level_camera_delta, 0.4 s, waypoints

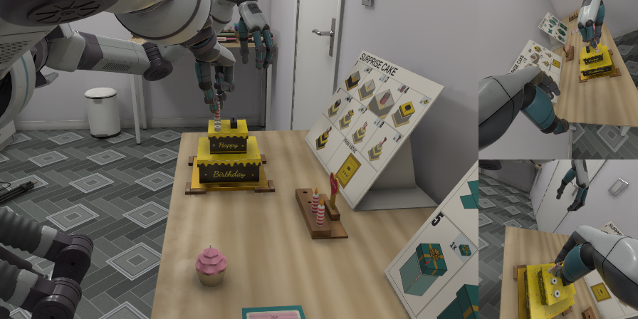R -52 283 978, 4 100 5, 53 -6 85, 0, tips 22 45 153, 24 71 154, 9 56 78. L 42 235 1272, 0 100 0, -51 0 86, 68, tips 22 -14 153, 30 -102 155, 6 -102 154. Base. Camera 1239, 0 40 92, 100 0 0

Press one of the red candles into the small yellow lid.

R500502500t501502499i500498500m500500500 L500500500500500500501t500500500i500500500m500500500 B500500500
